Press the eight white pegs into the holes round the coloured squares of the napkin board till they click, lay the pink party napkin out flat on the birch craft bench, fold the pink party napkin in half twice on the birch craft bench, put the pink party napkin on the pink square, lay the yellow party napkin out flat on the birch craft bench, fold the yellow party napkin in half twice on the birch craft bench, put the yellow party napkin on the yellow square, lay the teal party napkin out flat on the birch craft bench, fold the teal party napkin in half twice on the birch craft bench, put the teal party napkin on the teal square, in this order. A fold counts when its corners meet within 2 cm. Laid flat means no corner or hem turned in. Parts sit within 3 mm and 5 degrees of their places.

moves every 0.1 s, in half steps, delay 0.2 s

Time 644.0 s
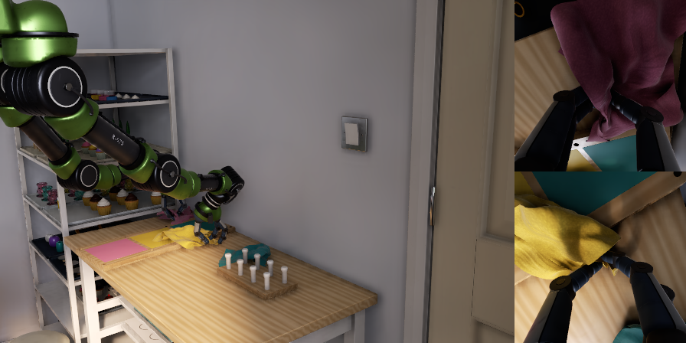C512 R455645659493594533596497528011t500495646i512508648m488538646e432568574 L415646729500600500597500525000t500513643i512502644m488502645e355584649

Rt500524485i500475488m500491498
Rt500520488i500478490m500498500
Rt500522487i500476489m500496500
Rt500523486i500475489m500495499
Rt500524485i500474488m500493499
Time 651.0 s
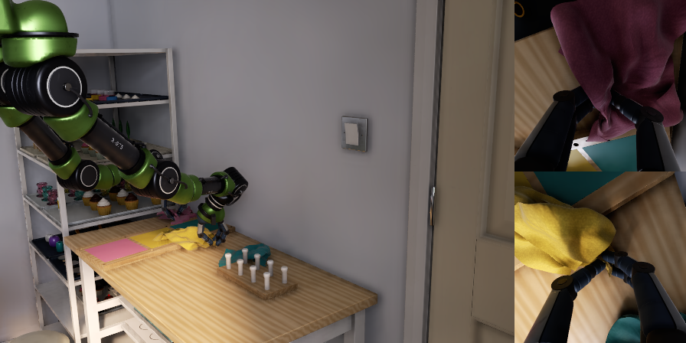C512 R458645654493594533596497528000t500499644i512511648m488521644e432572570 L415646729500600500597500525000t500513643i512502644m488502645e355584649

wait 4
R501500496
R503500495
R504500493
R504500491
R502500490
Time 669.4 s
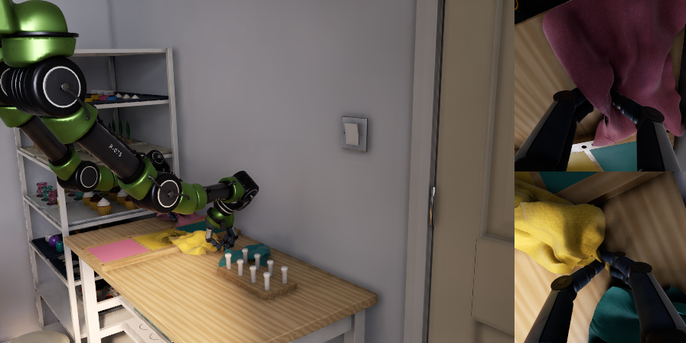C512 R466645644492593536595497530000t500498645i512509649m488519644e434578562 L417646726501600498597500524000t500514643i512502644m488502645e355585648

Rt500527480i500466480
R509500485
hold
hold
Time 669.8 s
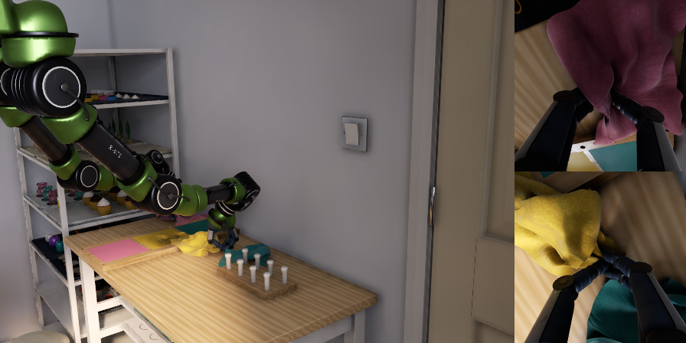C512 R467646641492594534596497529000t500503643i512510649m488511641e434578561 L416646728500600499597500524000t500514643i512502644m488502645e355585649

hold
hold
hold
hold
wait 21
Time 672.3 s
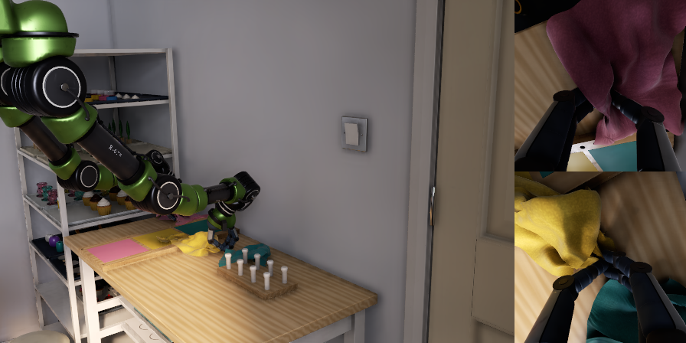C512 R467646641493594534596497529000t500503643i512510649m488511641e434578561 L416646728500600499597500524000t500514643i512502644m488502645e355585649

hold
hold
hold
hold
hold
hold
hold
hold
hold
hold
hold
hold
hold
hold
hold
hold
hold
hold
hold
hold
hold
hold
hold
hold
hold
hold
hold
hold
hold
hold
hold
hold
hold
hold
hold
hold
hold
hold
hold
Ri500465480
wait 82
R504500491
R498500498
R495500503
R492498509
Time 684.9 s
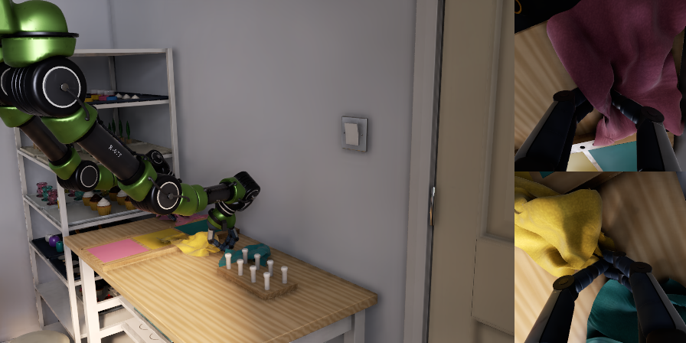C512 R467646641493594534596497529000t500503643i512510650m488511641e434578561 L416646728500600499597500524000t500514643i512502644m488502645e355585649

R489498512
R489498514
R489496514
R489496514
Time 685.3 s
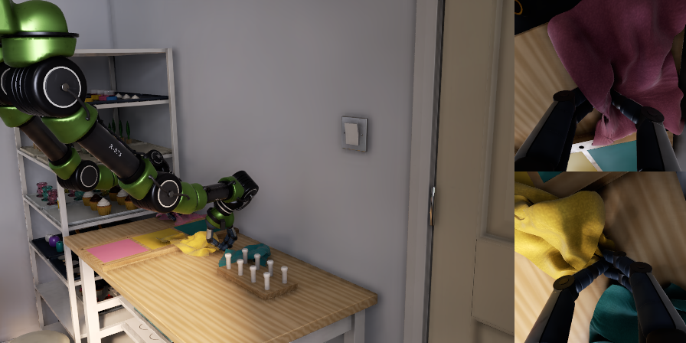C512 R466646643493594534596497528000t500504642i512510650m488511641e434577563 L415646728500600499597500525000t500514643i512502644m488502645e355584649

R492496511
hold
hold
Rt500525481
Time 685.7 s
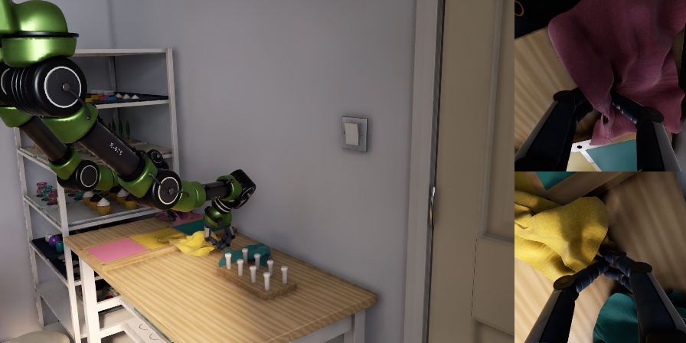C512 R464645646493594533596497528000t500504642i512510650m488511641e433576564 L415646729500600500597500525000t500514643i512502644m488502645e355584649

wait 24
Ri500465480
Rt500508495i500481491m500507504
Rt500468508i500521502m500528507
Rt500434505i500547500m500550506
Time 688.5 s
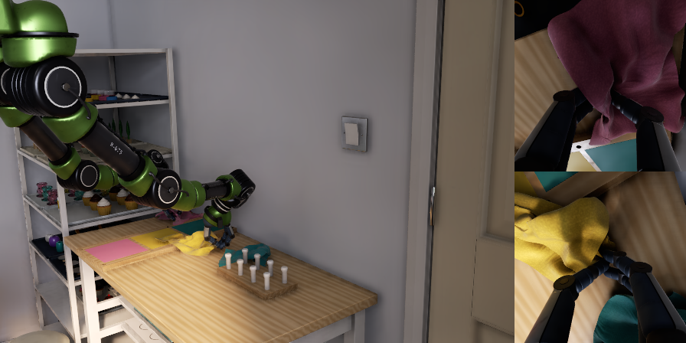C512 R464645647493594533596497528000t500504642i512510650m488511641e433576565 L415646729500600500597500525000t500514643i512502644m488502645e355584649

Rt500431503i500557496m500545502 Li500520488
Rt500449496i500545494m500542497
Rt500463490i500523495m500519497
Rt500483494i500508498m500508499
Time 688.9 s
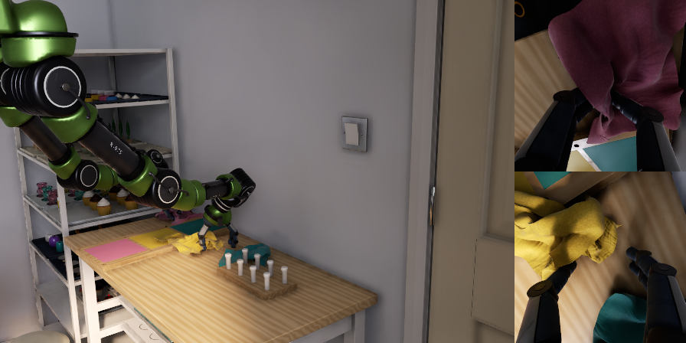C512 R464645646493594533596497528093t500446649i512554650m488556649e433576565 L415646729500600500597500525000t500513643i512502644m488502645e355584649

Rt500497499
Rt500506502m500498500
R498496498t500507503
R496486499498506502500m500499500
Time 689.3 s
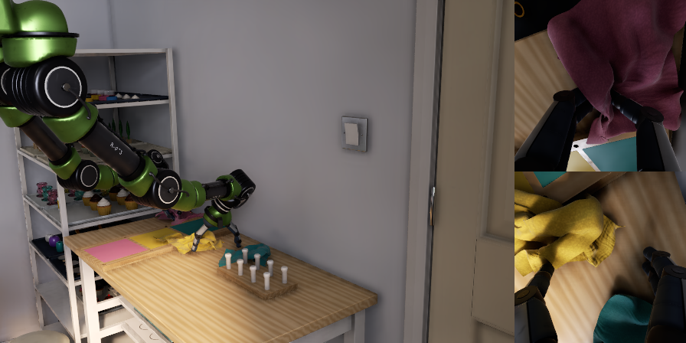C512 R464645647493594533596497528126t500425643i512568647m488569647e433576565 L415646729500600500597500525000t500513643i512502644m488502645e355584649

R494474501495516503500
R487458504491526506500t500501500
R482448507486534507500
R476446509486540509500
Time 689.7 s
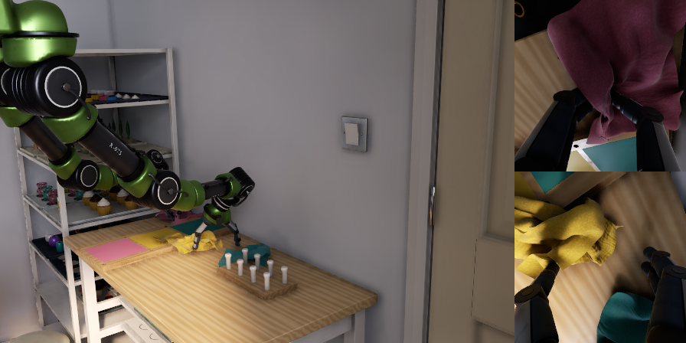C512 R463643647494595532597499523121t500430646i512568647m488568647e433576564 L415646729500600500597500525000t500513643i512502644m488502645e355584649

R473454511486542509500
R471464515490544510500
R468468516490544508500
R466474518493544507500
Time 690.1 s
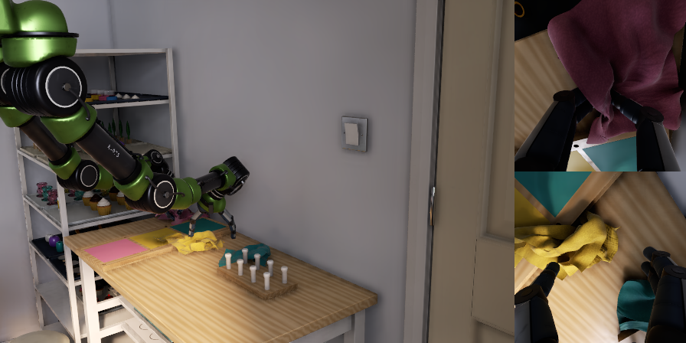C512 R460635649496597525600504500120t500431645i512568647m488568647e430578564 L415646729500600500597500525000t500513643i512502644m488502645e355584649

R464478519493546507500
R461480521493546507500
R463480521493546507500
R463482521493544507500
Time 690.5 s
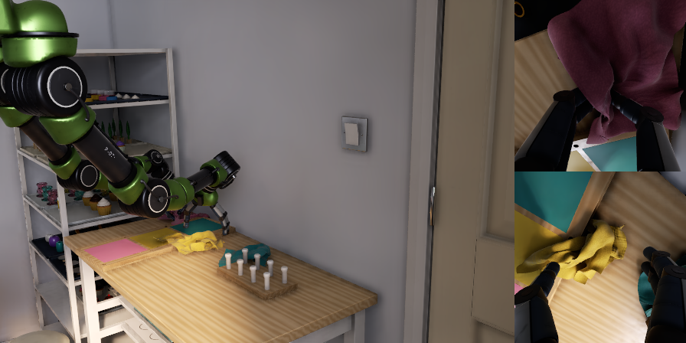C512 R454631652498598521596508474120t500431645i512568647m488568647e426581563 L415646729500600500597500525000t500513643i512502644m488502645e355584649

R463482521493544507500
R463482521493544507500
R461482521493544507500
R461486521493544507500
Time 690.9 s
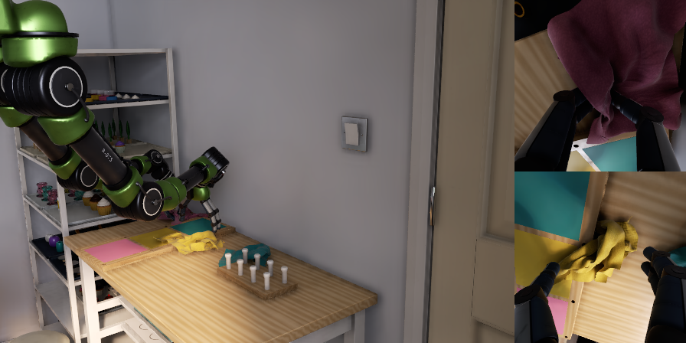C512 R448628656499599516586509449120t500431645i512568647m488568647e422583562 L415646729500600500597500525000t500513643i512502644m488502645e355584649

R461490523493546505500
R460494525493546505500
R455496530493546503500
R453502533493546503500
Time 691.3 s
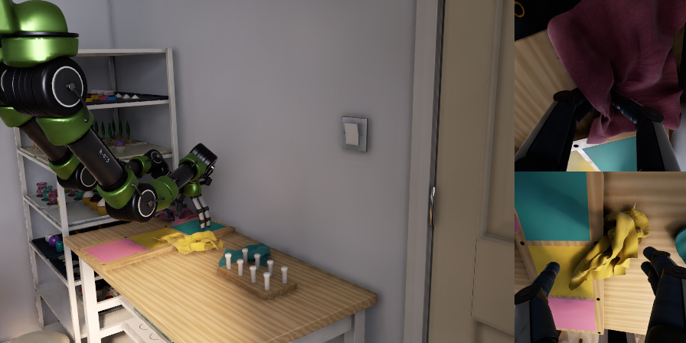C512 R442626660499599511569509428120t500431645i512568647m488568647e418584563 L415646729500600500597500525000t500513643i512502644m488502645e355584649

R450508535494544501500
R452512537496544501500
R452514537496546501500
R452514537496546501500
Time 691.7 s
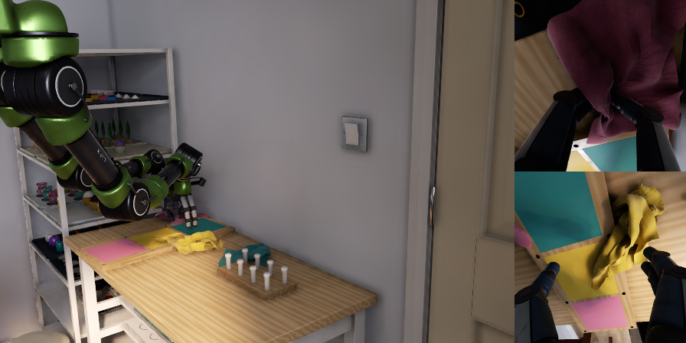C512 R434627665500600507547506412120t500431645i512568647m488568647e413584565 L415646729500600500597500525000t500513643i512502644m488502645e355584649

R452516537496546501500
R450514537496546501500
R450512537496544501500
R457510530496538501500
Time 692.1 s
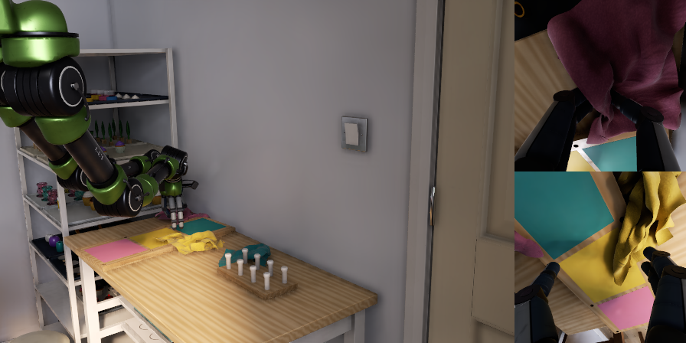C512 R426630672500600503522503403120t500431645i512568647m488568647e409583569 L415646729500600500597500525000t500513643i512502644m488502645e355584649

R467508524496530499500
R479504512498520500500
hold
R496498499
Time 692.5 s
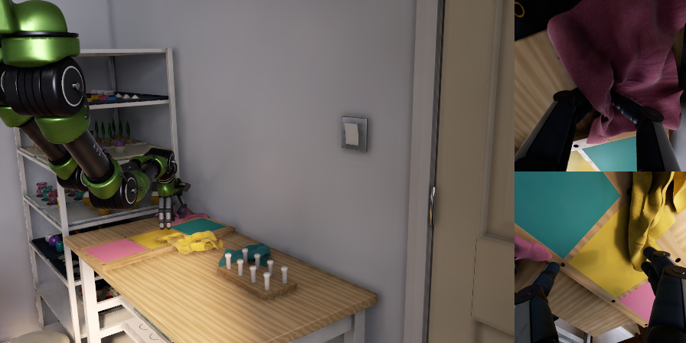C512 R419632677500600500501500400120t500431645i512568647m488568647e404579574 L415646729500600500597500525000t500513643i512502644m488502645e355584649

hold
hold
hold
hold
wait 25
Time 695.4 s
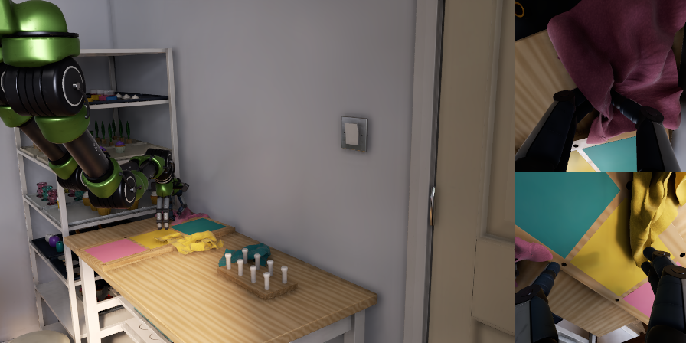C512 R418632678500600500498500400120t500431645i512568647m488568647e403579574 L415646729500600500597500525000t500513643i512502644m488502645e355584649

hold
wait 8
R498502502500494500500t500505500i500495500m500495500 L502490492498502500500
R497506505500488500500 L505482485498504498500
R494510509500480500500 L509470477496506497500
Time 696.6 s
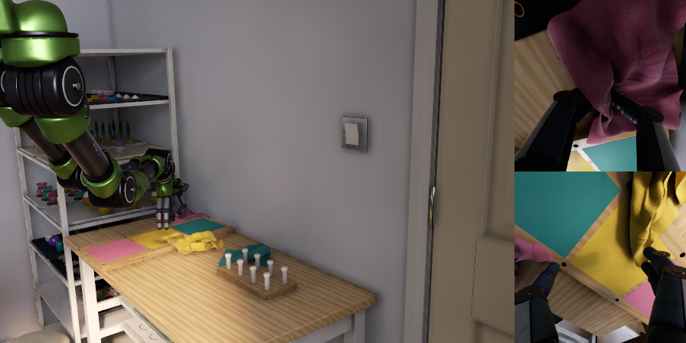C512 R418632678500600500498500400120t500431645i512568647m488568647e403579574 L415646729500600500597500525000t500513643i512502644m488502645e355584649

R494514511500474500500t500508502i500495501m500494501 L512462472495508497500
R494514511500472500500t500501500i500499500m500500499 L514458470495508497500
R494514509500474500500t500499500m500501500 L517460467495508495500
R495516505502482500500t500497499i500501499 L519464465495510495500
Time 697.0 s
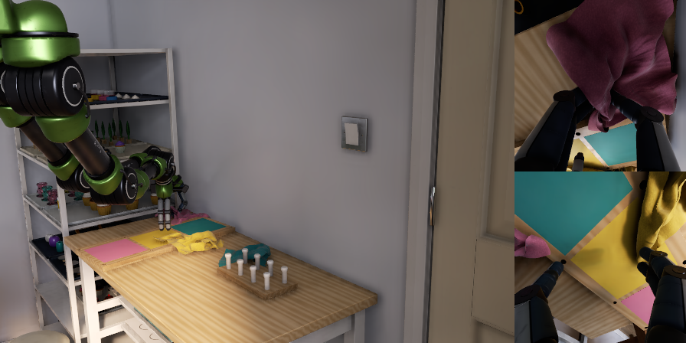C512 R418634680500600500510500400106t500438646i512562647m488561647e404577576 L416641726502600498598499521000t500513643i512502644m488502645e355585648

R495516503502490502500 L520466461495510495500
R498516502 L522466462495510495500
R498514500 L522468462495508497500
R498512498 L519474467495508497500
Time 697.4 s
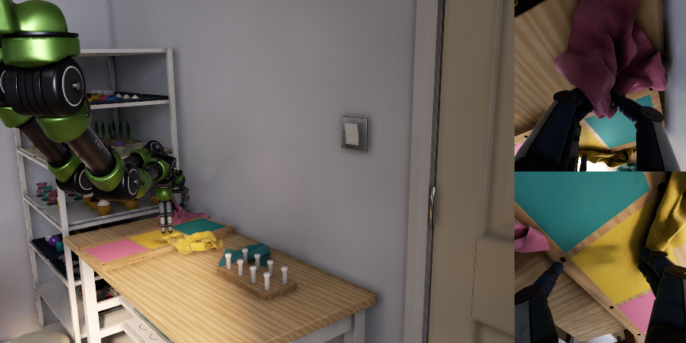C512 R417637681500600500520500402110t500436646i512562647m488563647e405575578 L420635720504600495599496516000t500513643i512502644m488502645e355586647

R498510498 L514478472
L508486481496504497500
hold
hold
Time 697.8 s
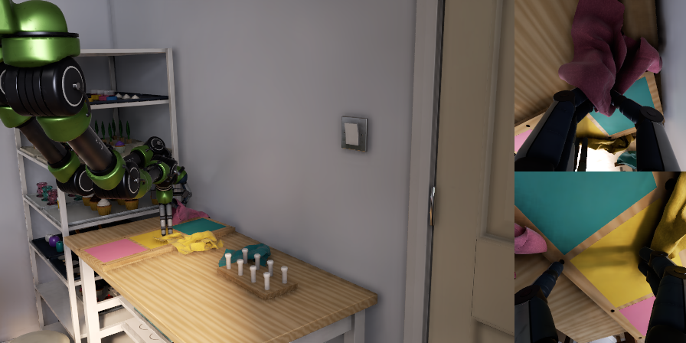C512 R417640681499600500520500402110t500436645i512563646m488563647e405574579 L423631715506600492599495512000t500513643i512502644m488502645e356587645

hold
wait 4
R499504496
R499510496
R499514496
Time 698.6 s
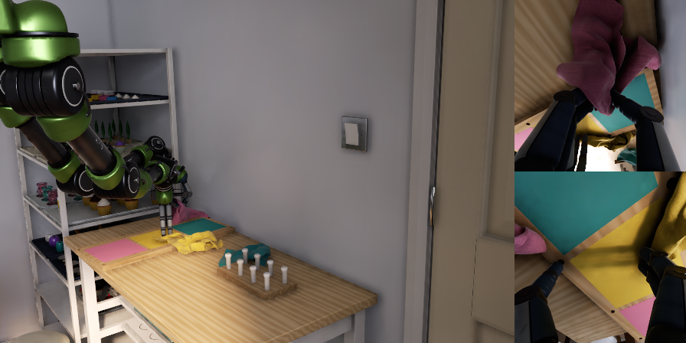C512 R417640681499600500520500402110t500436645i512563646m488563647e405574579 L423631715507599491599495512000t500513643i512502644m488502645e356587645

R500514498
R500514498
R501518496m500499500
R501524494i500499501m500498500
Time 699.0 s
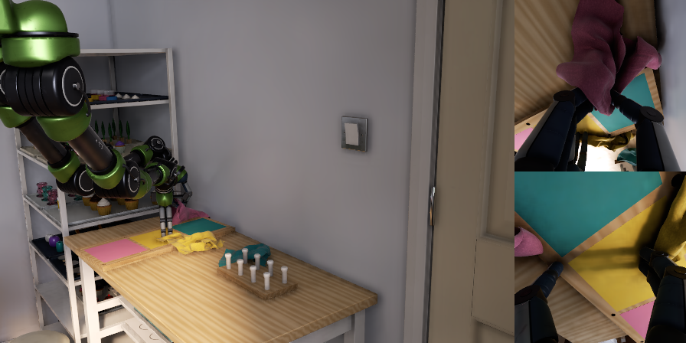C512 R417642682499600500520500402111t500436645i512563646m488564646e405573580 L423631715507599491599495512000t500513643i512502644m488502645e356587645

R501528494m500497500
R502534492m500496501
R500538492m500495501
R500540490i500496502
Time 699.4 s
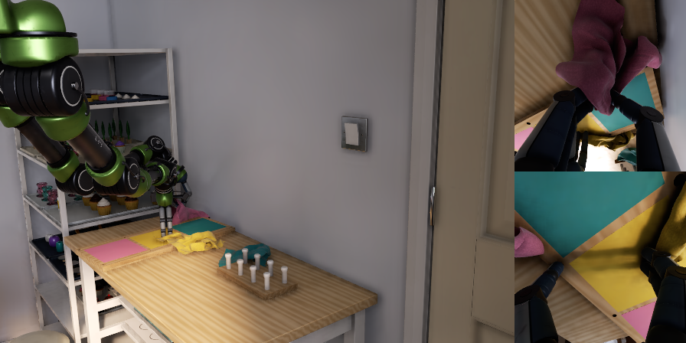C512 R417642682500600500520500402112t500437645i512565646m488566646e405572581 L423631714507599491599494512000t500513643i512502644m488502645e356587645

R502542490t500498500i500495502m500493502
R502544488i500494502
Rt500497500i500493503m500491503
Ri500492503
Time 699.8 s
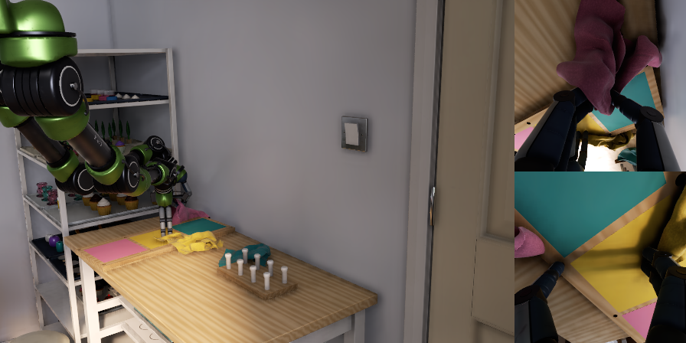C512 R416642682500600500520500402112t500438645i512567645m488567645e405570582 L423630714507599491599494512000t500513643i512502644m488502645e356586645

R502542488t500497500i500491503m500490503
Rt500497500i500491503m500489503
R502542488500498500500t500497500i500490503m500488503
hold
Rt500497500i500489503m500487503
Rm500487503
Ri500489503m500486503
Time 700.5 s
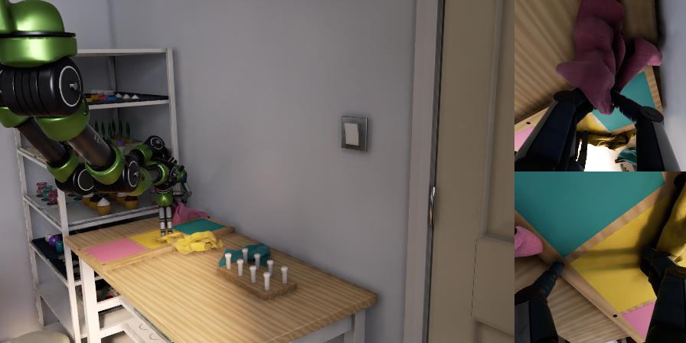C512 R416642682500600500520500402113t500436645i512566646m488566646e405570582 L423630714507599492599494512000t500513643i512502644m488502645e356586645

Ri500488503
Rm500486503
Rt500499500m500485503
Ri500487503
Rm500485503 L502498502
Rm500484503 L504496503
Ri500487504 L504496503
Rt500500501i500486504m500484503 L504496503
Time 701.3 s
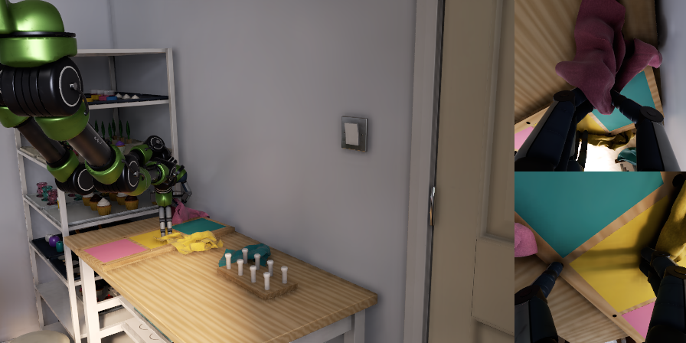C512 R416642682500600499520499402113t500435645i512565646m488565646e405570582 L423630714507599492599494512000t500513643i512502644m488502645e356586645

Rt500501501m500483503 L502496502
hold
Rt500504501i500493502m500492502
Rt500510502i500492502m500491502
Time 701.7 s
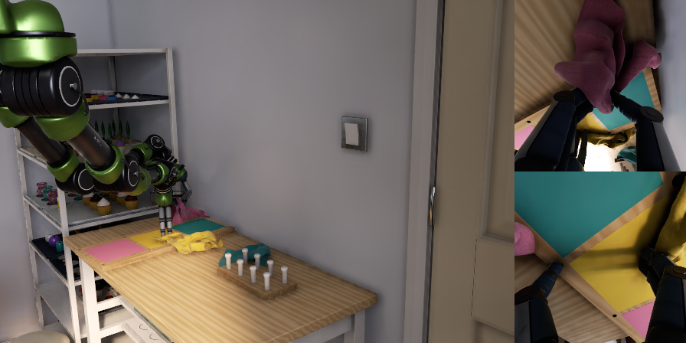C512 R416642682500600499520499402113t500435646i512564647m488564646e405570582 L423629714507599492599494512000t500513643i512502644m488502645e356586646

Rt500516502i500488502m500488502 L502500500
Rt500516502i500486502m500486502 L502500500
Rt500514502i500486502m500486502
Rt500511502i500487503m500487503
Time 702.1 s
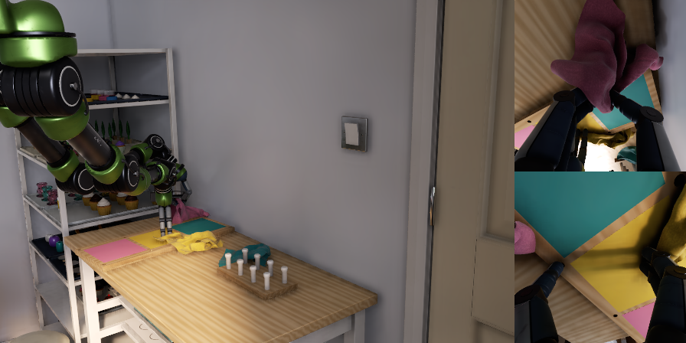C512 R416642683500600500520500402112t500437646i512566646m488566646e405570582 L423629714507599492599494512000t500513643i512502644m488502645e356586646

Rt500508502i500489503m500490503
Rt500505501i500491502m500491502 L502502500
Rt500503501i500492502m500493502 L504504503
Rt500502501i500493502m500494502
